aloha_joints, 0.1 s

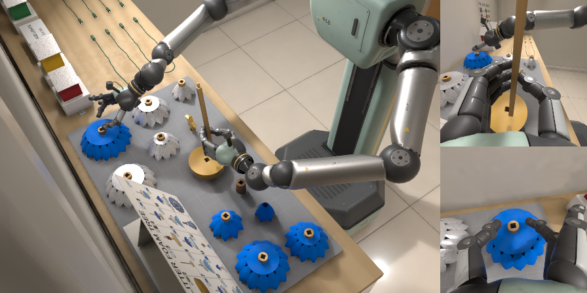R joints 55 37 -58 68 -15 -37 164, 855 -318 112, 86 -9 -50, -10 -99 0, 41, tips 0 -31 145, 23 95 135, 0 29 146, -23 98 133. L joints 64 42 -81 83 -16 40 148, 620 -1 189, 9 -99 -14, -100 -9 -1, 6, tips 0 14 144, 23 -9 146, 0 -9 146, -23 -9 146. Torso joints 681. Base. Camera 1007 752 1236, -30 -53 -80, -84 54 -5
[1.121, 0.724, -1.414, 1.457, -0.283, 0.692, 2.578, 0.05, 0.000, 0.014, 0.144, 0.023, -0.009, 0.146, 0.000, -0.009, 0.146, -0.023, -0.009, 0.146, 0.953, 0.643, -1.006, 1.187, -0.255, -0.647, 2.869, 0.33, 0.000, -0.031, 0.145, 0.023, 0.095, 0.135, 0.000, 0.029, 0.146, -0.023, 0.098, 0.133, 0.681, 0.000, 0.000, 0.000]

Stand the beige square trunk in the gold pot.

[1.054, 0.677, -1.369, 1.371, -0.215, 0.781, 2.577, 0.00, 0.000, -0.007, 0.133, 0.023, 0.002, 0.141, 0.000, 0.002, 0.141, -0.023, 0.003, 0.141, 0.953, 0.644, -1.005, 1.188, -0.256, -0.647, 2.870, 0.33, 0.000, -0.030, 0.144, 0.023, 0.099, 0.132, 0.000, 0.029, 0.147, -0.023, 0.103, 0.129, 0.681, 0.000, 0.000, 0.000]
